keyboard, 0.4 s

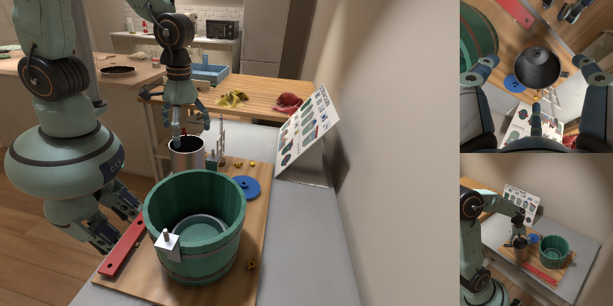R -125 294 550, -1 100 0, 6 1 100, 128, tips 0 -73 147, 62 36 148, -62 36 148. Base. Camera 1295, 2 56 83, 100 -4 0

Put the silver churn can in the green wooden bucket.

> d2 f9 w4 z5 thumb 0 -4 -1 index 6 3 -2 middle -6 3 -2
